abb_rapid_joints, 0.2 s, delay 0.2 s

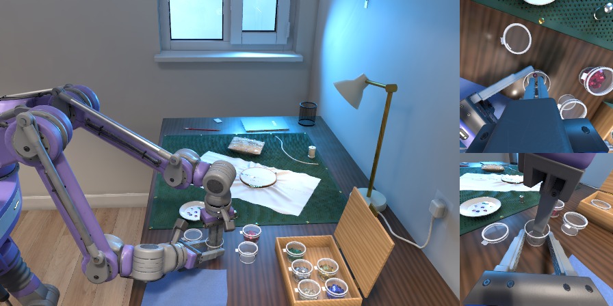R joints 5 65 161 62 52 105, 636 -65 16, 64 64 -41, 71 -71 0, 45. L joints -22 73 110 -7 91 135, 641 -64 18, -5 11 -99, 92 39 0, 5. Torso joints 331. Camera 602 -924 753, 8 89 -46, 100 -8 2
T_ROB_R: MoveAbsJ [4.7,65.4,160.6,62.4,51.9,104.6], vmax, fine, tool0;
T_ROB_R: g_MoveTo 45.0;
T_ROB_L: MoveAbsJ [-21.6,72.6,109.6,-6.6,91.1,134.6], vmax, fine, tool0;
T_ROB_L: g_MoveTo 5.0;
Set_torso [330.6];

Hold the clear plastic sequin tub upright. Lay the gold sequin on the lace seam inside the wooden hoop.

T_ROB_R: MoveAbsJ [4.7,65.4,160.6,62.6,51.9,104.5], vmax, fine, tool0;
T_ROB_R: g_MoveTo 35.3;
T_ROB_L: MoveAbsJ [-21.6,72.7,109.4,-6.6,91.1,134.6], vmax, fine, tool0;
T_ROB_L: g_MoveTo 2.2;
